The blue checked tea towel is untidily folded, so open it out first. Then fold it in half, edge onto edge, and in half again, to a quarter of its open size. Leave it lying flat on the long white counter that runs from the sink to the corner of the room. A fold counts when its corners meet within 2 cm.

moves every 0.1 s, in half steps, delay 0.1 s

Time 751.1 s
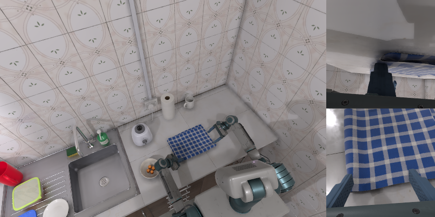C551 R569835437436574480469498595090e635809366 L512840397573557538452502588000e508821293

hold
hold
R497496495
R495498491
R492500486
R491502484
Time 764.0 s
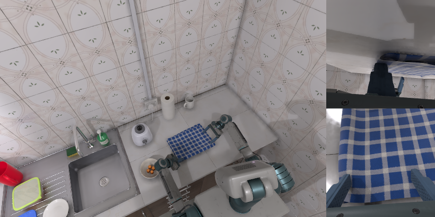C551 R562839439438574474459498591097e625809369 L512841397573557538452502588000e508821293

R504502491
R503506494
R500508498
R498506502
R493502507
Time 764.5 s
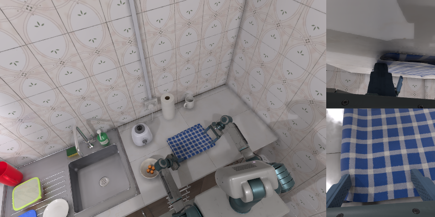C551 R562841438438574474459498591097e625809369 L512840397573557538452502588000e508821293

R492496511
R490496512
R492496513
R494496511
R497496508
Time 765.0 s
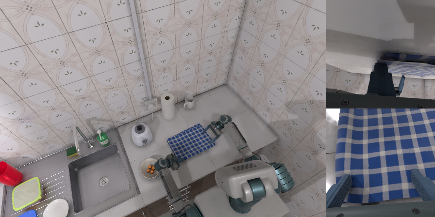C551 R561841441438574474459498591097e623809371 L512841397573557538452502588000e508821293

R497496506
hold
hold
hold
hold
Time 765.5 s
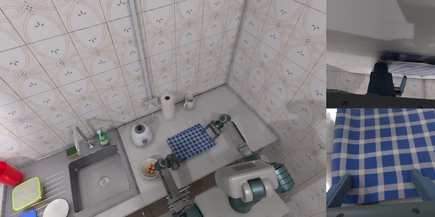C551 R560841442438574474459498591097e622808371 L512841397573557538452502588000e508821293

R501494494
R501492492
R502488488
R504488487
R505490483
R507494481
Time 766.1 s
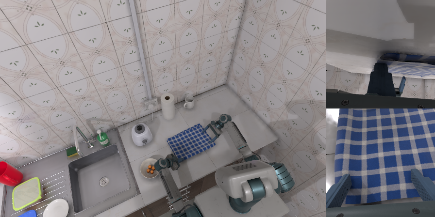C551 R561839440438574474459498591097e624809370 L512841397573557538452502588000e508821293

R508496479
R510498479
R507498483
R504502487
R502506490
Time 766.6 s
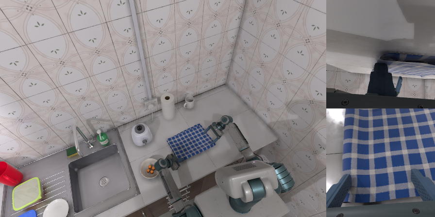C551 R563840437438574474459498591097e626810368 L512840397573557538452502588000e508821293

R501512494
R498510500
R497506504
R494500509
R492498513
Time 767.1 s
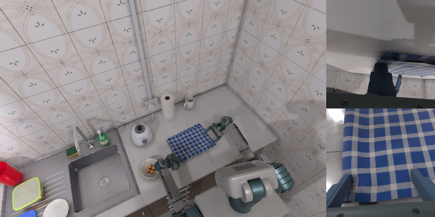C551 R562841438438574474459498591097e626810368 L512840397573557538452502588000e508821293

R491498515
R491498515
R492496513
R494496509
R495496505
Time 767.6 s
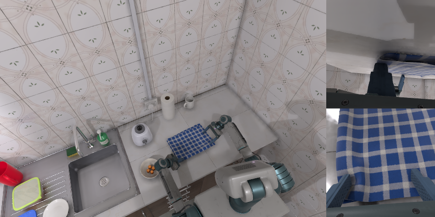C551 R561842441438574474459498591097e623809370 L512841397573557538452502588000e508821293

R498496502
hold
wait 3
R501496494502500500493
R501496492506500501500
R501498492508500503500
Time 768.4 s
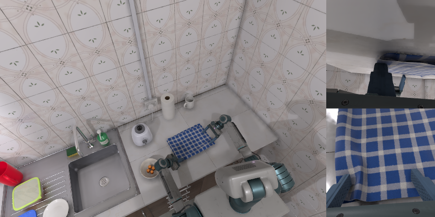C551 R561841441438574475459497591096e623809370 L512841397573557538452502588000e508821293

R501500494509500504500
R501502496508500503500
R499502496
R498502498
R498502498
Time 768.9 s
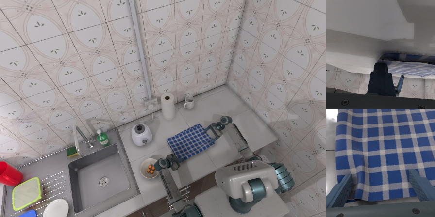C551 R561842440437574478459493591090e625810368 L512840397573557538452502588000e508821293

R498502498498500500500
R498502498
R498502498498500498500
R498502498498500498505
hold
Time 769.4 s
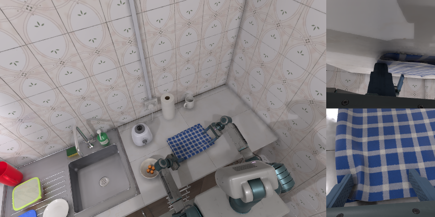C551 R561842440437574476459494591090e624810369 L512840397573557538452502588000e508821293

R498500498500500500500
hold
R498500498502500500506
R498500500
R498500502
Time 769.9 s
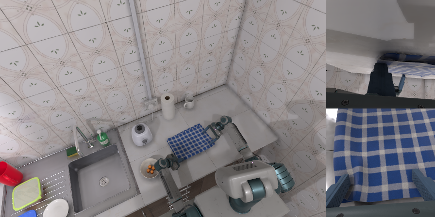C551 R561842440437574476459494591100e624809369 L512840397573557538452502588000e508821293

R497500504
R497500506500500500500
hold
hold
hold
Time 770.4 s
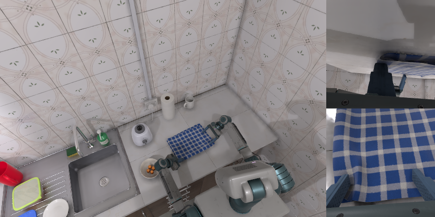C551 R561842441437574476459495591101e623809370 L512840397573557538452502588000e508821293

hold
R498500498500500498500
R498502498498500498500
hold
R498502498500500500504
R498500498500500500500
hold
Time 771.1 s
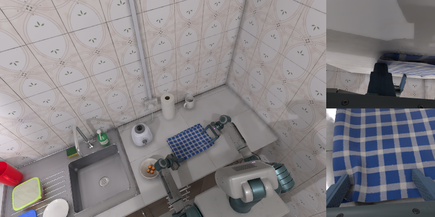C551 R561843441438574475459496591101e623809370 L512840397573557538452502588000e508821293

hold
R500500498500500500506
R500500500
R500500502
R497500504
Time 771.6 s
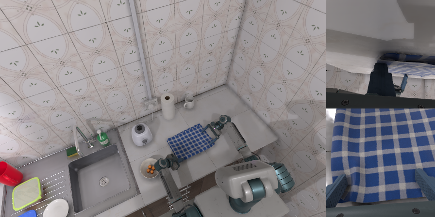C551 R560843441438574474459497591110e623809371 L512840397573557538452502588000e508821293

R497500506
hold
hold
hold
hold
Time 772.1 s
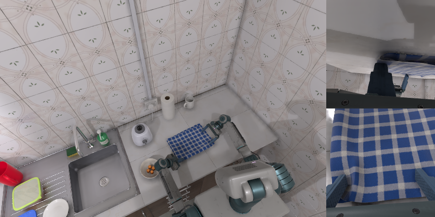C551 R560843442438574474459497591110e622808371 L512840397573557538452502588000e508821293

R500498498506500501500
R500496498510500502493
hold
R500496500506500501494
R500498500504502501504
hold
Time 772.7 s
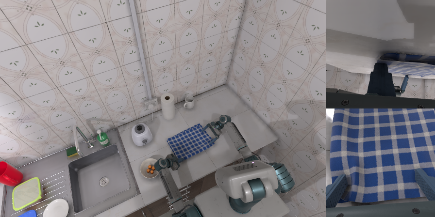C551 R560842442437574477459494591103e623809370 L512840397573557538452502588000e508821293

hold
R500498498502500500494
R501500494
R501500492502500500488
R502500490
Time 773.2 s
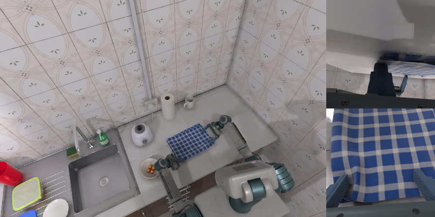C551 R560842442437574478459493591092e624809370 L512840397573557538452502588000e508821293

R502498490502500500500
R502498488
R504500489
R504502491498500500500
R501504494494500497500
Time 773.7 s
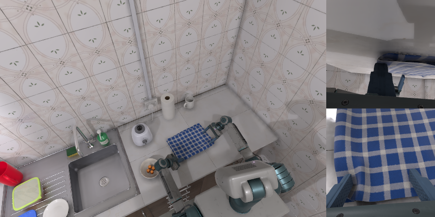C551 R561842441437574478459492591092e625810368 L512840397573557538452502588000e508821293

R501506496491500496500
R498506498489500494500
hold
R498504498496500497506
hold
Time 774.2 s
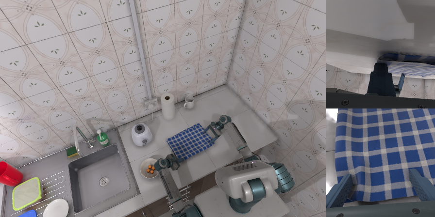C551 R561843441438574474459499591092e623809370 L512840397573557538452502588000e508821293

hold
hold
hold
hold
R500502498500500500506
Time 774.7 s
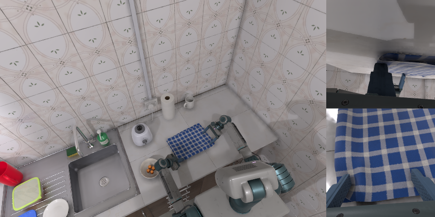C551 R561843441438574474459498591103e623809370 L512840397573557538452502588000e508821293

R498502500
R497502504
R495502505
R495502505
hold
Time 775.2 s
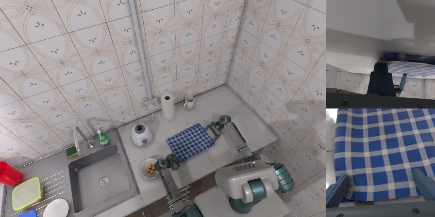C551 R561843441438574474459498591103e622809371 L512840396573557538452502588000e508821293

R498502502500500498500
hold
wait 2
R498498500498500498500
R500494500494500497500
R500490500491500496500
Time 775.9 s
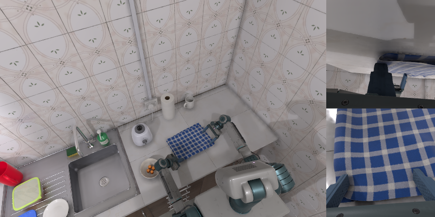C551 R561843442439574473459499591103e622808372 L512840397573557538452502588000e508821293

R500486502489500494500
R498484502487500494500
R498484502487500494500
R495486503489500496500
R495492507492500497500
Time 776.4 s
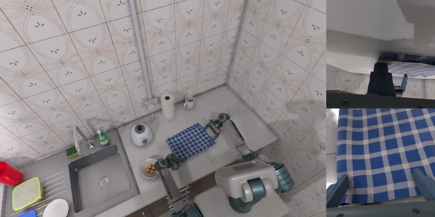C551 R560841442441574467459508591103e619806375 L512840397573557538452502588000e508821293

R492494513
R489494518
R486496520
R486498524
R486498524
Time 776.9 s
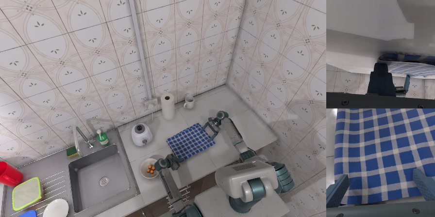C551 R558840446442574465459510591103e616804379 L512840397573557538452502588000e508821293

R486498524
R486496524
R488496524
R486496524
R486496522500500500500
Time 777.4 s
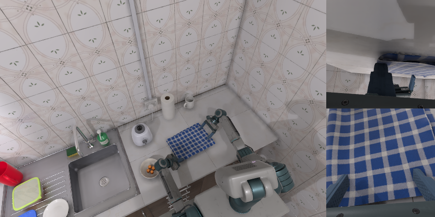C551 R556840451442574465459510591103e612801384 L512840397573557538452502588000e508821293

R486498522
R488496522
R488496520
R491496517
hold
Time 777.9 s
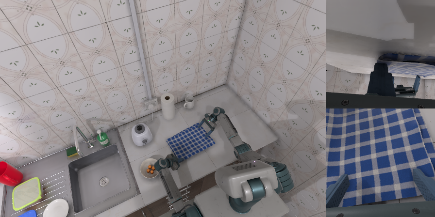C551 R554840455442574465459511591103e608797388 L512841397573557538452502588000e508821293

hold
hold
hold
R500494498502500500500
R503490496504500501500
R507484495508500503500
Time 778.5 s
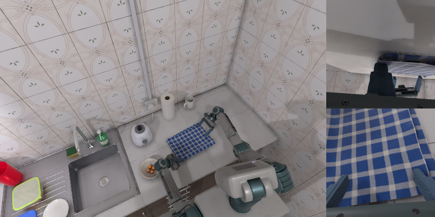C551 R553840456442574466459510591103e608797388 L512840397573557538452502588000e508821293

R511480494509500504500 L498500498
R518476491509500504500
R522476488509500504500
R525476486508500503500
R527480484506500503500 L500498500
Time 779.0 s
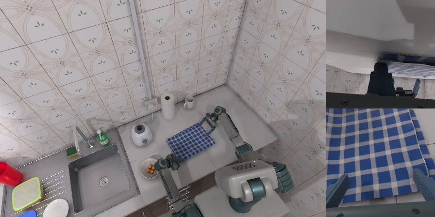C551 R556837455440574470459504591103e613800385 L512841397573557538452502588000e508821293

R527484486
R521486487504500503500
R514490490 L501498494
R507494493502500500500 L502498490
L502498486
